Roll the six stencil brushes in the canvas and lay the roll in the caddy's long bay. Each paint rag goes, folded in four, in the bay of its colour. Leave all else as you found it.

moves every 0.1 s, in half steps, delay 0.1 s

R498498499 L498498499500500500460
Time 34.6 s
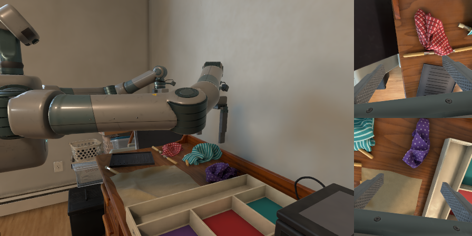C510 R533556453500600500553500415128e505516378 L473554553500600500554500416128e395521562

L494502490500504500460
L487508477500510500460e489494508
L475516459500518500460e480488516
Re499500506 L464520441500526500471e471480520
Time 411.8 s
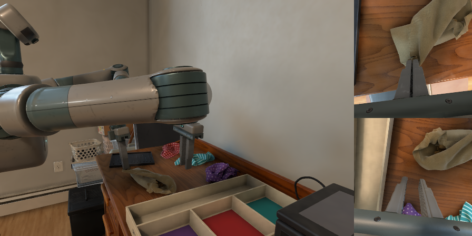C510 R509579434497600505446494584026e501505347 L446592453518598490551482416002e418492535

hold
hold
hold
hold
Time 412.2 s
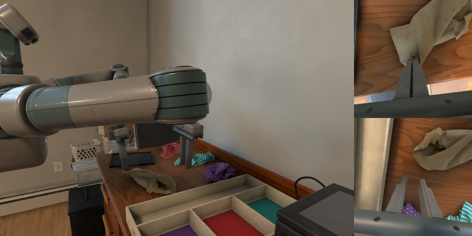C510 R509579434497600505446495584026e501505347 L446592453518598490551482416002e418492535

hold
hold
hold
hold
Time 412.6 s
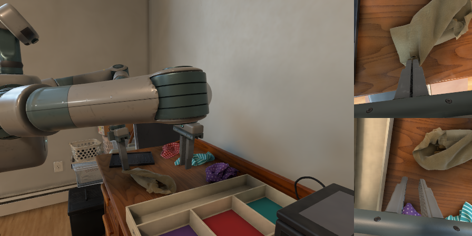C510 R509579434497600505446495584026e501505347 L446592453518598490551482416002e418492535

hold
hold
R492506511496498503508
R484516521493496505500
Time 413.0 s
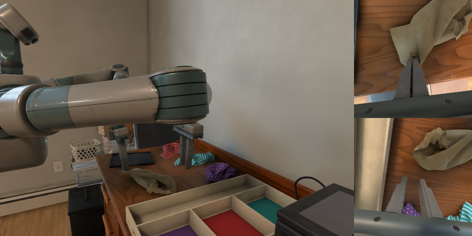C510 R509579434497600504446495584026e501505348 L446592453518598490551482416002e418492535

R475528534488494509500
R471538541487492511500
R468544542486490513500e514514583
R467550539487490511500
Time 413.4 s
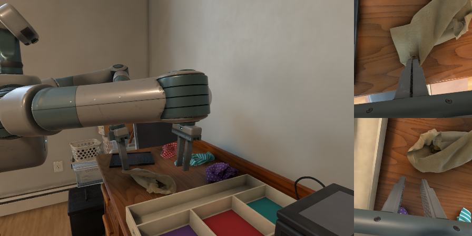C510 R505584439492600498444497583034e503506357 L446592453518598490551482416002e418492535

R468550533491492509500
R469552527494496506500
R476546519
R481536514
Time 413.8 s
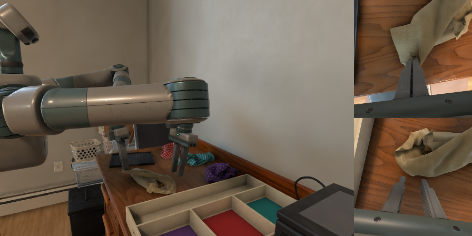C510 R500593446485598491440499580034e505510369 L446592453518598490551482416002e418492535

R489520508500500500500
R492508502
hold
hold
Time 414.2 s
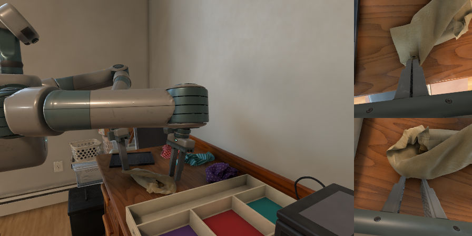C510 R497599447485598490440499580034e505513371 L446592453518598490551482416002e418492535

R497498501
hold
hold
hold
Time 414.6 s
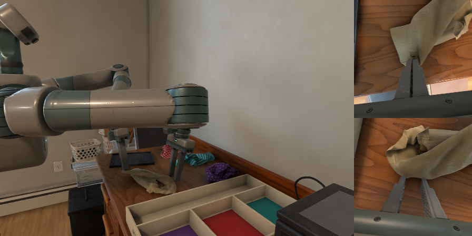C510 R497599447485598490440499580034e505513371 L446592453518598490551482416002e418492535

hold
hold
hold
hold
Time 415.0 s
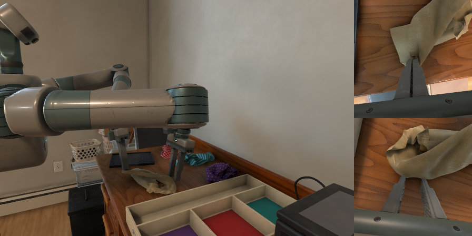C510 R497599447485598490440499580034e505513371 L446592453518598490551482416002e418492535

hold
hold
hold
hold
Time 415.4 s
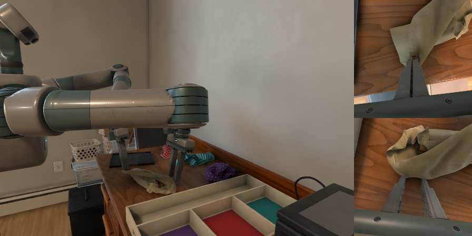C510 R497599447485598490440499580034e505513371 L446592453518598490551482416002e418492535

hold
R493494508500492500500
R488490514499484502500
R481488522501474503500
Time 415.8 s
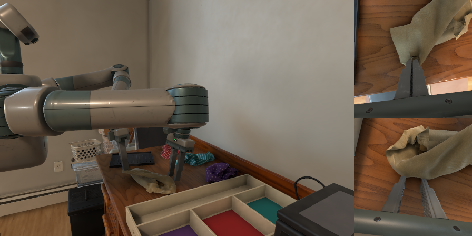C510 R497598448485598490438498578034e505513371 L446592453518598490551482416002e418492535

R475486525500468504500
R469488527502462505500
R467492527502464505500
R462496523501472503500
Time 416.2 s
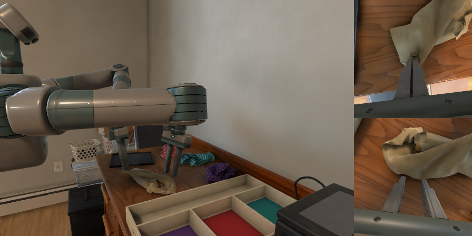C510 R492596453484598487421496561034e505513379 L446592453518598490551482416002e418492535

R458498518501482503500
R459498512
R466498509500496500500
R479498505
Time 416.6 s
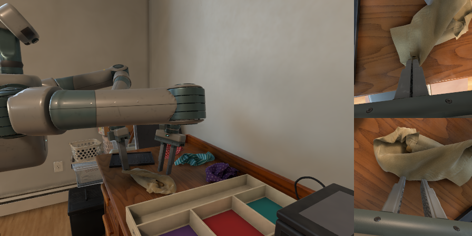C510 R485596456484598486416495554034e504513383 L446592453518598490551482416002e418492535

R490498501
hold
hold
hold
R492510498500500500505
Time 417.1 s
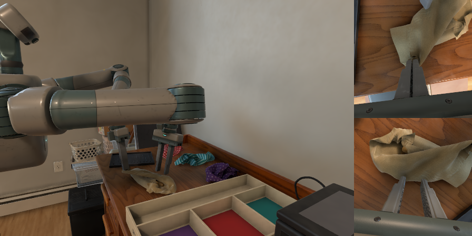C510 R484596456485598486416495554034e504513383 L446592453518598490551482416002e418492535

R488522498
R488532498
R494532499500500500497
R496522500e500508504
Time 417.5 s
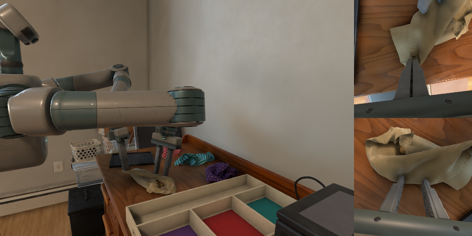C510 R483600456485598485416495554039e504515383 L446592453518598490551482416002e418492535

hold
L497498501
hold
hold
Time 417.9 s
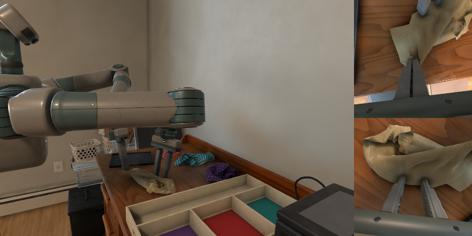C510 R483602456485598485416495554036e504516384 L446592453518598490551482416002e418492535

hold
hold
R498500499
R498502499
R496506498
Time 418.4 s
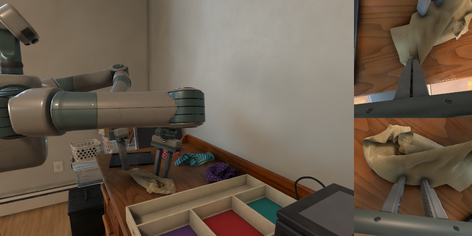C510 R483603455484598485416495554036e504516384 L446592453518598490551482416002e418492535

R496506498
R496508498
hold
hold
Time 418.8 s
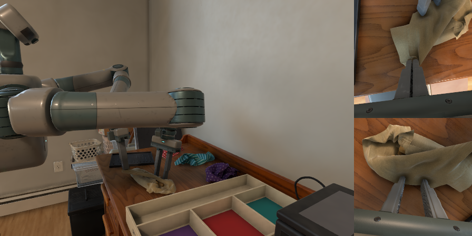C510 R483603455485598486416495554036e504516384 L446592453518598490551482416002e418492535

R496506498
hold
R496504498
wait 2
R496504498501500503490
R496506498499500502490
R496504500499500502490
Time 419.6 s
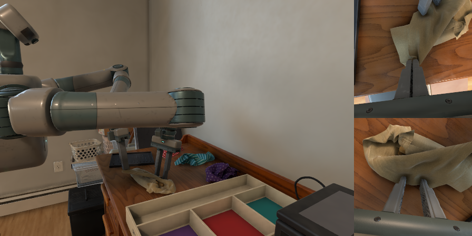C510 R483603455485598486416495554026e504516384 L446592453518598490551482416002e418492535

R496506500500500500490
R496504500502500501492
R496504500502500501492
R496504500499500502495
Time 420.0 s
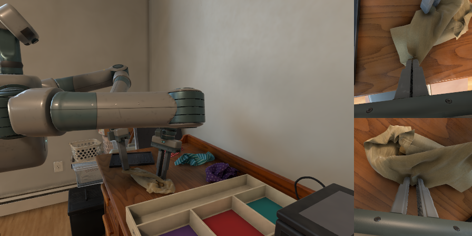C510 R483603455485598486416495554007e504516383 L446592453518598490551482416002e418492535

hold
R496506500
hold
hold
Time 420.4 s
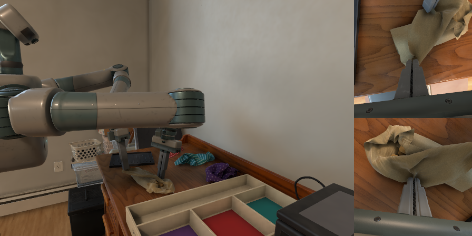C510 R483603455485598485416495554002e504516384 L446592453519598490552482416002e418492535

R496504500
hold
hold
hold
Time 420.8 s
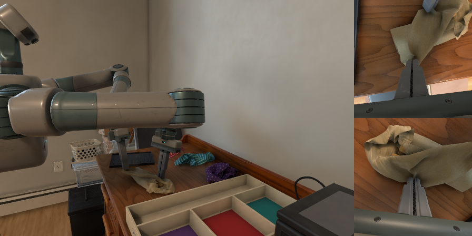C510 R483603455485598485416495555002e504516384 L446592453519598490551482416002e418492535

hold
hold
hold
hold
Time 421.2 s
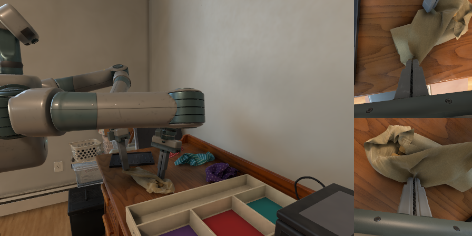C510 R483603455485598485416495555002e504516384 L446592453519598490551482416002e418492535

hold
hold
hold
hold
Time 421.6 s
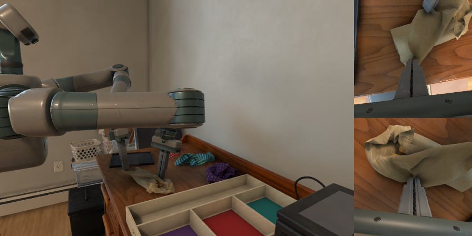C510 R483603455485598485416495555002e504516384 L446592453519598490551482416002e418492535

hold
hold
hold
hold
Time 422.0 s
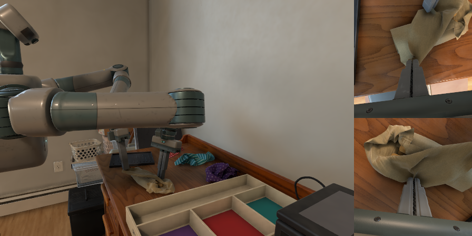C510 R483603455485598485416495555002e504516384 L446592453519598490551482416002e418492535

hold
R500498500502502501500 L500492504499500502500
R503488499504504502500 L503486511
R510476499507506504500 L508474518497500501500
R515464497509508505500 L513466523497500501500
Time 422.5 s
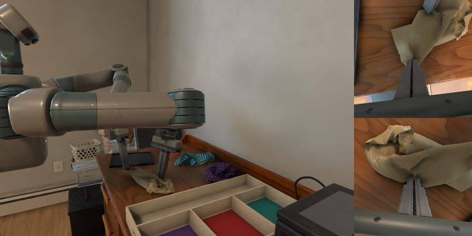C510 R483602455483598487417494556002e505516382 L447590454518598490552482416002e416491537

R517454494509510505500 L518458526496500503500
R516448491510512503500 L521456528496500503500
R516446488510514503500 L525454530496500503500
R513448484511514501500 L525454530496500503500
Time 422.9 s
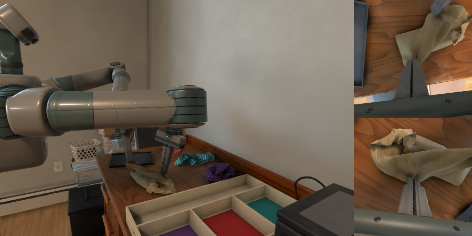C510 R487594454480598494421488560002e505513373 L451583459516598488552481417002e410488542

R512450482511516501500 L527452531498500504500
R512450479510516499500 L528454532498502504500
R512448479510518499500 L530456532498502504500e482492515
R510448478510518499500 L530464532497500505500e486494513
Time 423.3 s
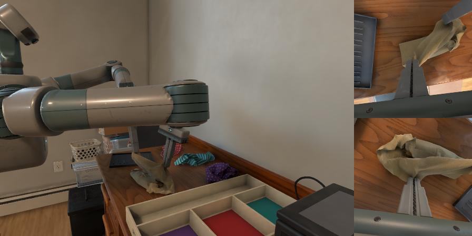C510 R489585451480598503428483567002e504509363 L456574465514598486552481417002e406485545

R509448480510520499500 L535476533
R506450481509522496500 L536488534500500504500
R503452486507522495500 L537498532
R500456488506522494500 L535502528501500503500
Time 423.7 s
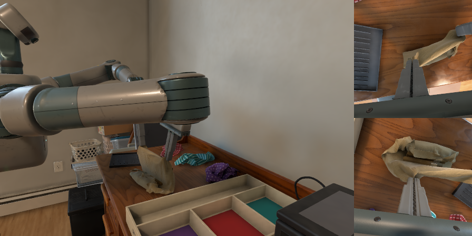C510 R491576447483598511437480575002e502505353 L463571471511598485553482417002e405486547

R496466491503518495500 L526504523
R495476493503512495500e494482490 L517504519
R496486495501506498500 L509502512500500500500
hold
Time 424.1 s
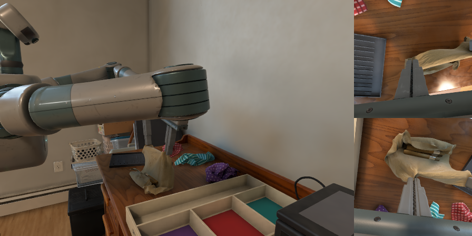C510 R491570445487598515444480580002e501503350 L468571474509598485553482417002e406488547

R498496499500502500500 L499500502
hold
R497498501
hold
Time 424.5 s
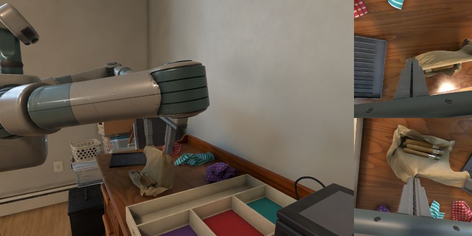C510 R491570445488598516445480581002e501502349 L468572475509598485553482417002e406488547

hold
hold
hold
hold
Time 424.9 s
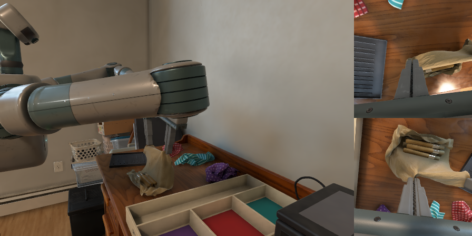C510 R491570445488598516445480581002e501502350 L468572475509598485553482417002e406488547

hold
hold
hold
hold
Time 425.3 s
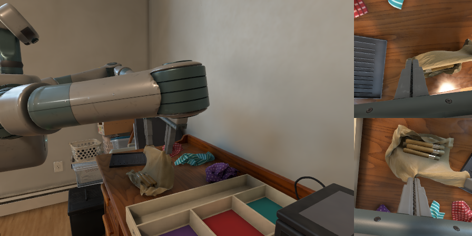C510 R491570445488598516445480581002e501502350 L468572475509598485553482417002e406488547

hold
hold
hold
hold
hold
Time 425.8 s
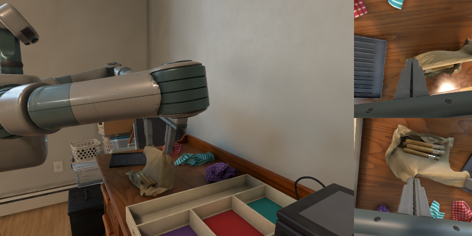C510 R491570445488598516445480581002e501502350 L468572475509598485553482417002e406488547

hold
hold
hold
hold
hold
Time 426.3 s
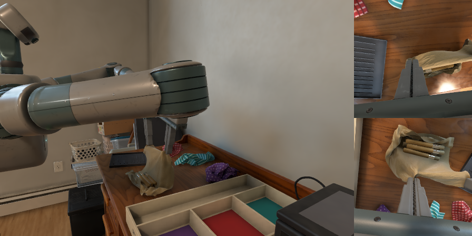C510 R491570445488598516445480581002e501502350 L468572475509598485553482417002e406488547

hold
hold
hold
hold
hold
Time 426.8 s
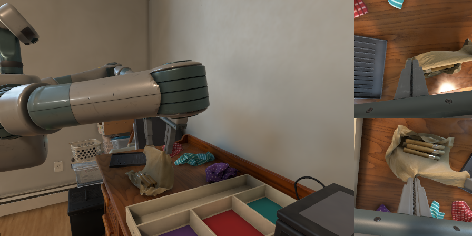C510 R491570445488598516445480581002e501502350 L468572475509598485553482417002e406488547

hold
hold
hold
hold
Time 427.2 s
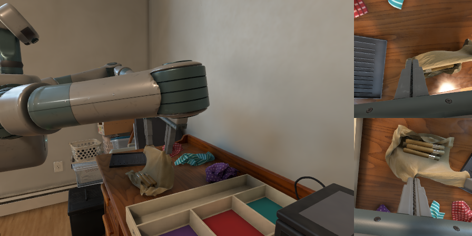C510 R491570445488598516445480581002e501502350 L468572475509598485553482417002e406488547

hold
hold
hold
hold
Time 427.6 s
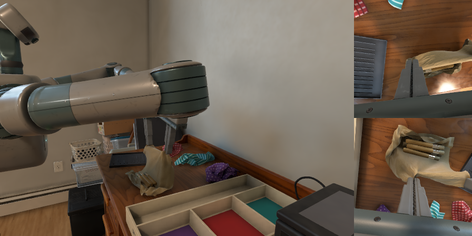C510 R491570445488598516445480581002e501502350 L468572475509598485553482417002e406488547

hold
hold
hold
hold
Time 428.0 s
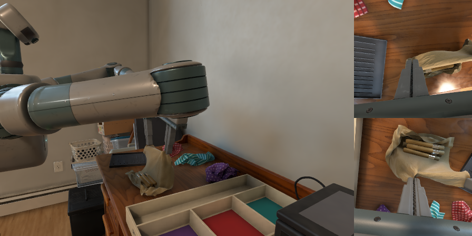C510 R491570445488598516445480581002e501502350 L468572475509598485553482417002e406488547

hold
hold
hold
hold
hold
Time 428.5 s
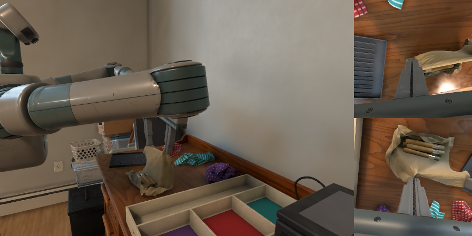C510 R491570445488598516445480581002e501502350 L468572475509598485553482417002e406488547

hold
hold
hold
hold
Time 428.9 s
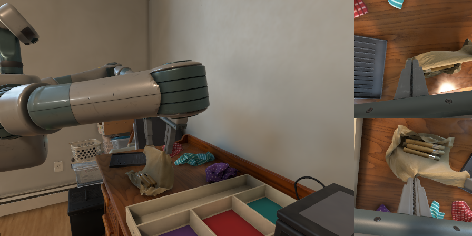C510 R491570445488598516445480581002e501502350 L468572475509598485553482417002e406488547

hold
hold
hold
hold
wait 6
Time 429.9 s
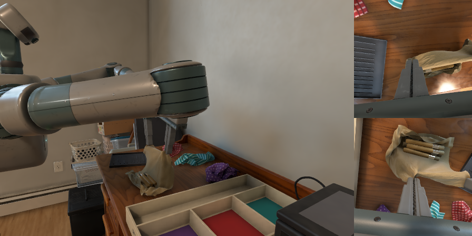C510 R491570445488598516445480581002e501502350 L468572475509598485553482417002e406488547

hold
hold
R500498500
R503500499498500499500 L501500503
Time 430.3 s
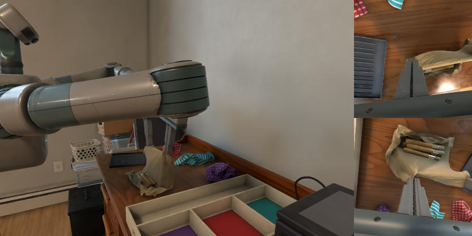C510 R491570445488598516445480581002e501502350 L468572475509598485553482417002e406488547

R508502498 L503502504502500501500
R509504496 L504504505
R510504494497500496500 L506504506
R510504494 L506504506502500501500
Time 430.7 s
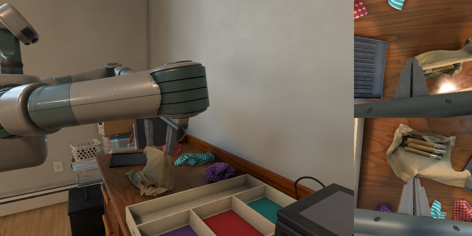C510 R493570445488598515445481581002e501502350 L469572475509599486553483417002e407489546

R509504496496502498500 L506504506
R511504497 L504504505
R512504495496502498500 L506502506502500501500
R512504495 L505502507
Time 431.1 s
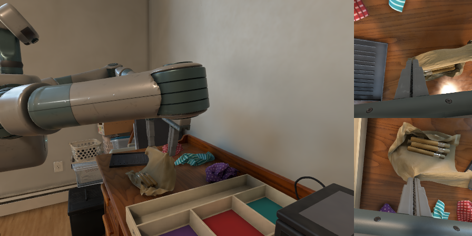C510 R495572444489598514446482582002e501503350 L471573476508599486553484417002e408490546

R497498501500500500500 L497498501500500500500
hold
hold
hold
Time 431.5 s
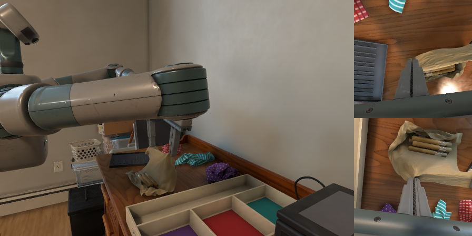C510 R496572444489598514446483582002e501503350 L471573476508599486553484417002e408490546

hold
hold
R508502502501498498500 L506504506
R518510508 L517512511499500497500
R531520515505498498500 L528522515496502495500
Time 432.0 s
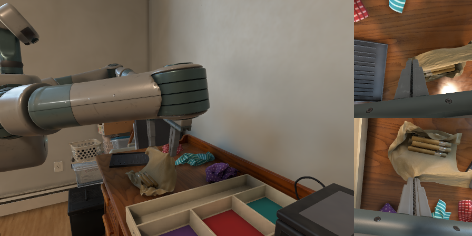C510 R496572444489598514446482582002e501503350 L472573476508599486553484417002e408490546

R538528518507498499500 L535528519494502494500
R540534519 L536534522494500494500
R538536518504500500500 L534536521496500495500
R533542518 L532542520
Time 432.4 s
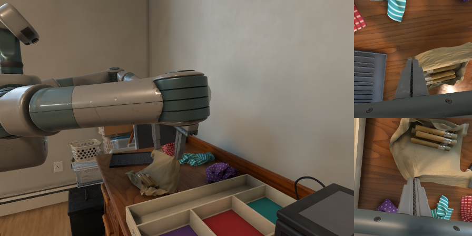C510 R503578447489598517445479581002e502508352 L479579480511598482552479417002e409498547

R530542516503500499500 L528544520
R525540513 L521540516
R520530509 L516530513
R511518506 L507516508
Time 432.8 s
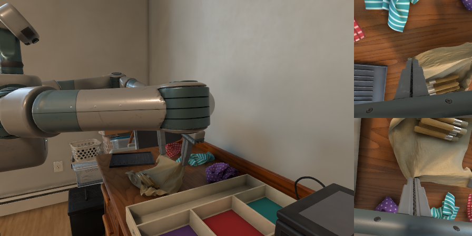C510 R508584450488598519445478580002e503511354 L484586483511598481552478417002e411503547

hold
L496502503
hold
hold
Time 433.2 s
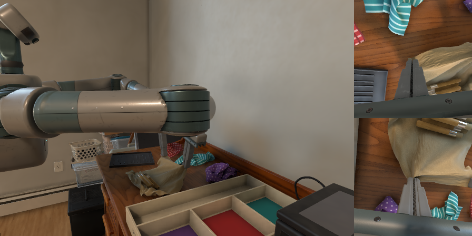C510 R510587451488597519445478580002e503513355 L485588484512598482552478417002e411504547

R504508505496500498500 L503508506504500502500e507500492
R510518510493500496500 L508518511505500503500e515506485
R513534514489500494500 L512530516508500507500e521510478
R511544513490500492500 L510540515510500508500
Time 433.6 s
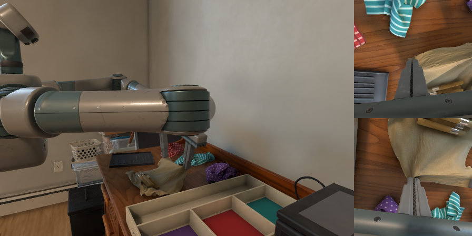C510 R511590453490598516445481581002e504513359 L487591485510598484552481417002e413505545

R502552508 L505548512
R497552501496500495500e503518520 L497550505
R489544494 L491542500
R487530491 L487532495
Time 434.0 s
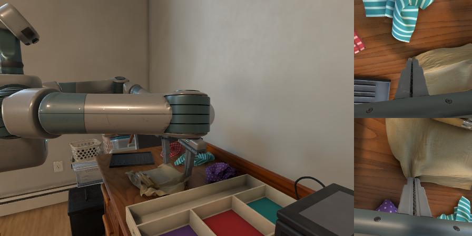C510 R512598453492599513444485582002e504516362 L488599486508599487553485416002e415508543

R490516492 L490518497
R494506494
hold
L495500502
